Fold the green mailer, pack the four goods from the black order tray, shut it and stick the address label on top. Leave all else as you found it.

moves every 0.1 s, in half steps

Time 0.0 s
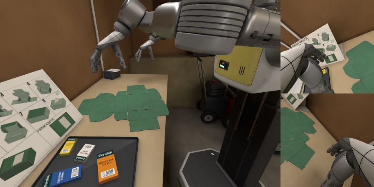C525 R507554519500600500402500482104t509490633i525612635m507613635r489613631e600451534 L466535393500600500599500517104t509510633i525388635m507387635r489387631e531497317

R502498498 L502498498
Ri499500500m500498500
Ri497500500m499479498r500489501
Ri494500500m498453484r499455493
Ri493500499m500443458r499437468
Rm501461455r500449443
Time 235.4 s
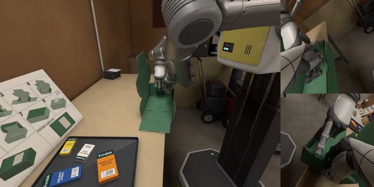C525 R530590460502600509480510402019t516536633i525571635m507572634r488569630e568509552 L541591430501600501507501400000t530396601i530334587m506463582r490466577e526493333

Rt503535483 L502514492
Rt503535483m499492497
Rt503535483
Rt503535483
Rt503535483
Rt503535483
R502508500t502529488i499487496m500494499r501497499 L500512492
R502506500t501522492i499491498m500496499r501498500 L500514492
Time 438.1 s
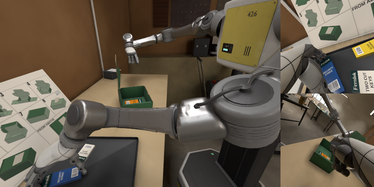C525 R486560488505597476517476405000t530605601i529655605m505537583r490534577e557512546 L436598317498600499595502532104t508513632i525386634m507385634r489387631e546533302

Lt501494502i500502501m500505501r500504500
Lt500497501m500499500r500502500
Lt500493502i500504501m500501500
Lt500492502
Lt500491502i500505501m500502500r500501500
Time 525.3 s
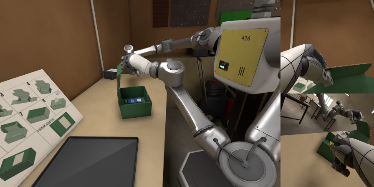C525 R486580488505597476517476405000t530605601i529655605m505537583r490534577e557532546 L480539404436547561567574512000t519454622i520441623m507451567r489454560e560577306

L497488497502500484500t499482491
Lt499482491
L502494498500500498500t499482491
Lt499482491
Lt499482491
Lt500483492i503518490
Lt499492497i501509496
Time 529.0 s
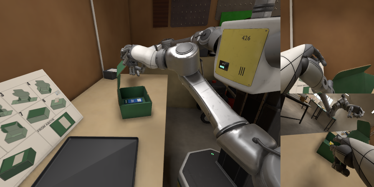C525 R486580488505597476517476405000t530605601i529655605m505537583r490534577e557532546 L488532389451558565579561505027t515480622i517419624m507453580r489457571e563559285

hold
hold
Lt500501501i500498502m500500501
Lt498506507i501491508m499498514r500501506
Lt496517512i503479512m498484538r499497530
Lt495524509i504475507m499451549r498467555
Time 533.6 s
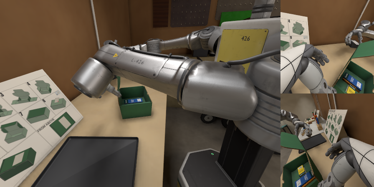C525 R454556462556565450433501426075t511505634i525597636m506597635r489597631e526530520 L466557377537565566588499453075t511494634i525404635m506403635r488402631e546520287

hold
hold
R504496491 L497500503
R506496483 L494500509
R506496481 L493500513
R506496481 L493498513
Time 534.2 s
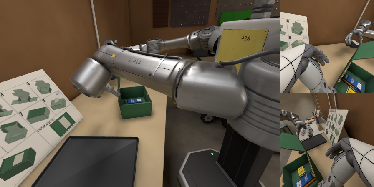C525 R454556460556565450433501426075t511505634i525597636m506597635r489597631e526530520 L465557379537565566588499452075t511494634i525404635m506403635r488402631e544520290

R506496483 L497498512
R505496485 L502498511
R507496489 L503498507
R506498491 L503498505e494494509
R506498493 L503498503
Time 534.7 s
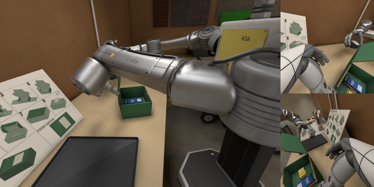C525 R455556456556565450433501426076t511504634i525597636m506597635r489597631e526530520 L463557382537565566588499452076t511495634i525404635m506403635r488402631e543519292

R506498493t500502500 L503498503
hold
Rt501504500 L504498501t500497500
Rt501505500
Rt501506500 Lt501496500
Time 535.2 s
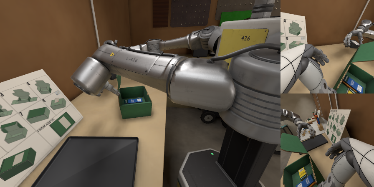C525 R455556456556565450433501426078t511502634i525597636m506597635r489597631e526530520 L463557383537565566588499452077t511497634i525404635m506403635r488402631e542519292

hold
R508496494t501506500 L508498502t501495500
R512496490 L512498503
R512498490 L516496503
R512498492 L518496504t501496501
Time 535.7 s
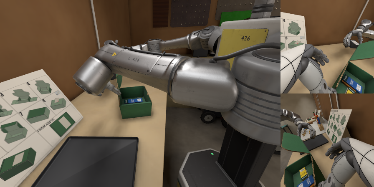C525 R457556455557565450433501426076t511504633i525597636m506597635r489597631e527530521 L465557383537565566588499452076t511495633i525404635m506403635r488402631e543519291

R512498494t501505501 L521498507
R514498493 L523498507t501495501
R518498494t501506501 L524498510
R518498492 L524498512
R519498490 L523498515t501494500
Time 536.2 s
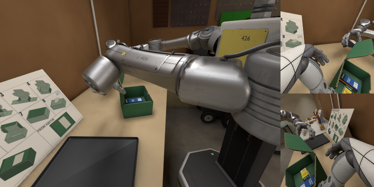C525 R460556454557566450433501426076t511504634i525597636m506597635r489597631e529530524 L470557385537565566588499452076t511496634i525404635m506403635r488402631e545518288

R519498490 L523498517
R518498492t501507501 L520498519
R516498491t501507500 L517498516
R512498490 L513498513
R510500492 L510498510
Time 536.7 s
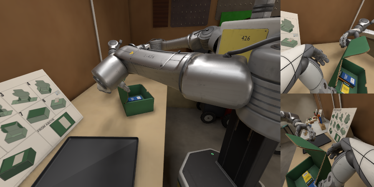C525 R464556452556566450433501426073t512507634i525597636m506597635r489597631e531531526 L474557389537565566588499452074t511494634i525404635m506403635r488402631e546516287

hold
Rt500502500
Lt500497501
Rt500501500
Rt501503500i500499500m500498500r500498500
R503496497t501506500i500495500m500495500r500495500
Rt500503500i500492500m500492500r500492500
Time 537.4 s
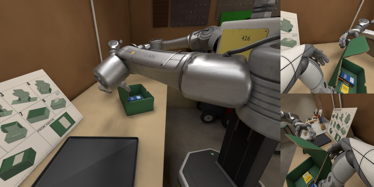C525 R464556452556565450433501426070t512508634i525595636m506595635r489595631e532531527 L475557390537565566588499452074t511494634i525404635m506403635r488402631e545516287

Rt500499500i500490500m500490500r500490500 Lt500497500
Rt500499500i500490500m500489500r500489500
Ri500502500m500489500r500489500 Lt500498500
Rt501516499i499495499m500499499r500498500
Rt503534496i499485498m500496498r500501500 Lt500499500
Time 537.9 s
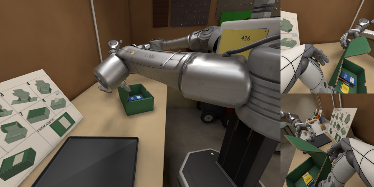C525 R464556451556565450433501426061t511506634i525587636m506580636r489580631e532531527 L475557390537565566588499452073t511493634i525404635m506403635r488402631e545516287

R502498498t504545490i499476495m500492497r500499500
R501498496t503534491i499480496m500491498 Lt500500499
Rt501522492i499481495m500488498r500495500
R501496494t498507499i499488498m500492500r500493500
R499496494t497499501i500492499m500496501r500491500
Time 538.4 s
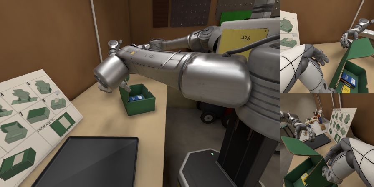C525 R464556452556565450432501426010t518542629i524568633m506568632r489578631e531531526 L475557390537565566588499452077t511496633i525404635m506403635r488402631e545516287

R499498494t496496502i500496500m500499502r500490500
Rt496493502i500501501m500502502r500492500 Lt501496501
R501500496t497494502i500503501
R499500496 Lt501495501
R499500494t499493502i501508501m500507501r500509500
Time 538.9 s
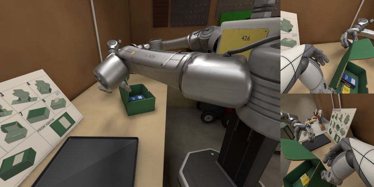C525 R462556451556565450433501426020t516532633i524568634m506568635r489565631e530531525 L475557390537565566588499452077t511497634i525404635m506403635r488402631e545516287

R502498498t498490501i501510501m500510500r500510500 L502498498
Rt498490501m500508500r500511500 Lt501494500
Rt499493500 Lt501495500
hold
R505498497
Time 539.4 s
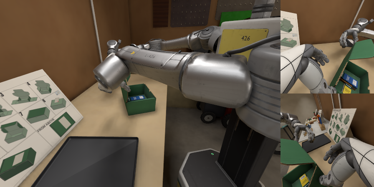C525 R462556451556565450433501426042t513519634i525578635m506577635r489578632e530531525 L475557390537565566588499452073t512492634i525404635m506403635r488402631e546516287

Rt500501500 Lt500499500
Rt500503500 L503498497
Rt501504500 L504498493
Rt501505500 L503498488t500500501
L501498488t500501500
Rt501504500 L496498489t500502500
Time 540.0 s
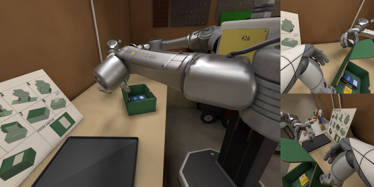C525 R462556451556565450433501426039t514522634i525578635m506577635r489578632e530531525 L475557388537565566588499452073t511493634i525404635m506403635r488402631e546517286

L494498490
L495498495t500502500
L498498498
hold
Rt500501499 L503498497
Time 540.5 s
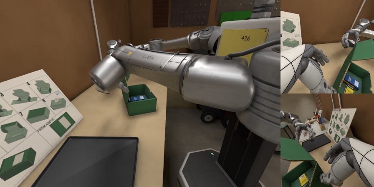C525 R462556451556565450433501426037t514524634i525578635m506577635r489578632e530531525 L473557387537565566588499452075t511495634i525404635m506403635r488402631e546517287

hold
hold
L504498501
L505498503
L505498505
L505498505
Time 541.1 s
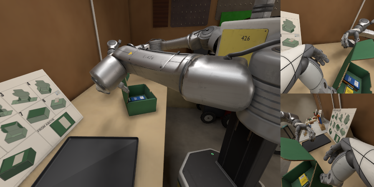C525 R462556451556565450433501426037t514524634i525578635m506577635r489578632e530531525 L473557388537565566588499452075t511495634i525404635m506403635r488402631e546517287

Rt500500501 L505498503
L505498503
L505498503t500499500
L505498505
L507498506
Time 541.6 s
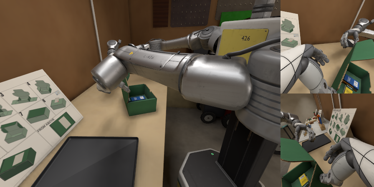C525 R462556451556565450433501426038t514524635i525578635m506577635r489578632e530531525 L474557389537565566588499452077t511497634i525404635m506403635r488402631e545517287

L511498507
Rt500501499 L511498505t501497500
L511498505
L512498503t501497500
L512498503t501496500
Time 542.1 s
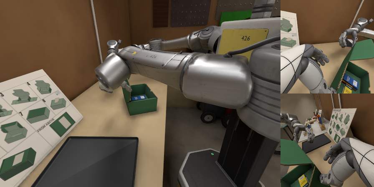C525 R462556451556565450433501426038t514523634i525578635m506577635r489578632e530531525 L476557390537565566588499452076t511496634i525404635m506403635r488402631e546516287

L511498505
L511498505
L511498505
Rt500502500 L511498507
L511498507
